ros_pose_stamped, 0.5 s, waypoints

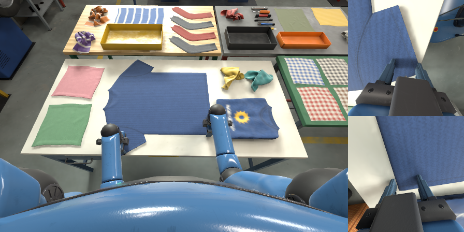R 467 -205 814, 0 0 -100, 100 -2 0, 56. L 364 282 815, 0 0 -100, -100 1 0, 56. Base. Head 0 62. Camera 94 0 1690, 47 0 -88, 0 -100 0
right_pose: {position: {x: 0.4675, y: -0.2053, z: 0.8142}, orientation: {x: 0.713, y: 0.701, z: 0.000, w: 0.002}}
right_gripper: {position: 0.0558}
left_pose: {position: {x: 0.3641, y: 0.2822, z: 0.8146}, orientation: {x: 0.702, y: -0.712, z: 0.000, w: 0.001}}
left_gripper: {position: 0.0557}
base: {forward: 0.0000, left: 0.0000, turn_left: 0.000}
head: {pan: 0.000, tilt: 1.078}

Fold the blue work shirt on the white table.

right_pose: {position: {x: 0.4674, y: -0.2054, z: 0.8120}, orientation: {x: 0.713, y: 0.701, z: 0.001, w: 0.002}}
right_gripper: {position: 0.0489}
left_pose: {position: {x: 0.3642, y: 0.2823, z: 0.8114}, orientation: {x: 0.702, y: -0.712, z: 0.001, w: 0.000}}
left_gripper: {position: 0.0487}
base: {forward: 0.0001, left: -0.0001, turn_left: 0.000}
